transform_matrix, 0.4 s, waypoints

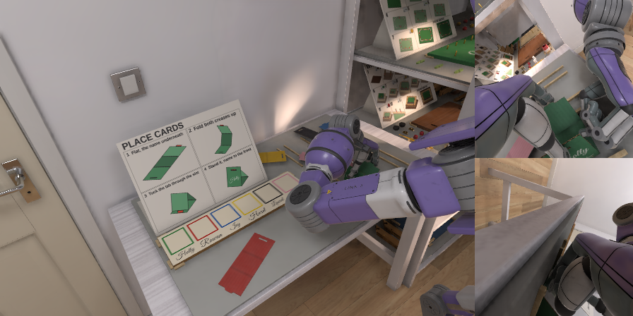R 391 -20 821, 93 16 -33, -19 98 -7, 0, tips 22 44 81, 19 42 122, 6 44 74, -10 40 66. L 418 -41 864, 1 0 -100, 0 100 0, 96, tips 15 16 120, 21 -102 125, 4 -106 125, -13 -107 122. Base. Camera -77 703 1531, 71 -40 -58, -54 -84 -9
right matrix: -0.313 -0.189 0.931 0.391 -0.128 0.979 0.155 -0.020 -0.941 -0.071 -0.331 0.821; gripper: 0.000; thumb: 0.022 0.044 0.081; index: 0.019 0.042 0.122; middle: 0.006 0.044 0.074; ring: -0.010 0.040 0.066
left matrix: -1.000 0.002 0.005 0.418 0.002 1.000 0.000 -0.041 -0.005 0.000 -1.000 0.864; gripper: 0.096; thumb: 0.015 0.016 0.120; index: 0.021 -0.102 0.125; middle: 0.004 -0.106 0.125; ring: -0.013 -0.107 0.122
base: 0.000 0.000 0.000

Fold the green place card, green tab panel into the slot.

right matrix: -0.319 -0.187 0.929 0.391 -0.130 0.980 0.153 -0.021 -0.939 -0.072 -0.337 0.818; index: 0.018 0.043 0.122; middle: 0.006 0.044 0.075
left matrix: -1.000 0.001 0.005 0.418 0.001 1.000 -0.002 -0.042 -0.005 -0.002 -1.000 0.863; thumb: 0.014 0.013 0.122; index: 0.021 -0.105 0.124; middle: 0.004 -0.105 0.125
base: -0.001 0.000 0.000
